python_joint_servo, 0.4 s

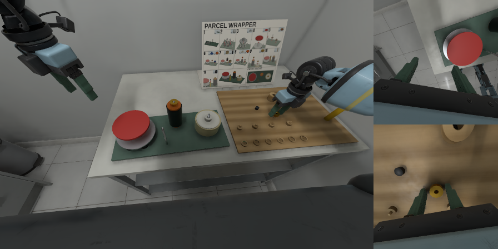R joints 107 63 -82 85 -96 86 -168, 542 -445 26, 0 0 -100, 17 -98 0, 42. L joints 133 50 -85 100 -79 104 -157, 509 274 223, 0 0 -100, -47 -88 0, 76. Torso joints 366. Base. Head -5 54. Camera 201 -6 457, 58 -5 -81, -8 -100 0
right.servo_j([1.862, 1.094, -1.429, 1.488, -1.672, 1.493, -2.926])
right.gripper.move(0.042)
left.servo_j([2.321, 0.872, -1.476, 1.740, -1.376, 1.812, -2.735])
left.gripper.move(0.076)
torso.move(0.366)
base.move(0.000, 0.000, 0.000)
head.move(-0.080, 0.949)

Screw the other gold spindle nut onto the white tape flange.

right.servo_j([1.862, 1.093, -1.429, 1.487, -1.672, 1.492, -2.926])
right.gripper.move(0.035)
